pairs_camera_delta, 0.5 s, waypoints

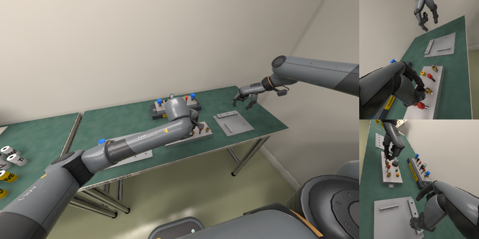R 327 -75 636, -4 70 72, -88 -36 31, 29, tips 17 15 123, 26 77 125, 6 44 75, -13 40 67. L 60 39 593, 3 69 72, -47 65 -60, 2, tips 16 -32 123, 24 -56 125, 6 -44 64, -13 -42 57. Base. Head -14 45. Camera 536, 0 -71 -71

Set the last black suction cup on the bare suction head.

R: position x=+0 y=+0 z=+0 grip=+1 thumb thumb_x=+0 thumb_y=+0 thumb_z=+0 index index_x=+0 index_y=+0 index_z=+0 middle middle_x=+0 middle_y=+0 middle_z=-1 ring ring_x=+0 ring_y=+0 ring_z=+0 | L: position x=+8 y=+5 z=+8 rotation rx=+4.5 ry=-2.4 rz=+2.4 grip=-2 thumb thumb_x=+2 thumb_y=-9 thumb_z=-3 index index_x=-1 index_y=+9 index_z=-3 middle middle_x=+0 middle_y=+0 middle_z=+0 ring ring_x=+0 ring_y=+0 ring_z=+0 | base forward=+0 left=+0 turn_left=+0.0
